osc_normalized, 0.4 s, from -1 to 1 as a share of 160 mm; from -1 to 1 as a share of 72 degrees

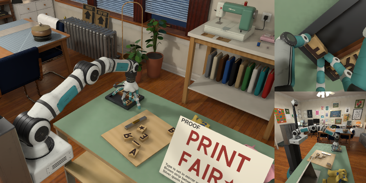R 769 80 32, -5 1 -100, 100 -2 -5, 38, tips 0 -45 149, 112 -36 129, 9 15 147, -9 15 148, -110 -35 130. Base. Camera -299 -827 1044, 65 52 -56, 63 -78 1

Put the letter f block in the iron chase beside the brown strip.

[0.002, 0.000, 0.002, 0.000, 0.000, 0.000, 0.48, 0.000, -0.167, 0.022, 0.000, 0.000, 0.000, 0.069, 0.105, 0.042, -0.059, 0.107, 0.043, 0.000, 0.000, 0.000, 0.000, 0.000, 0.000]
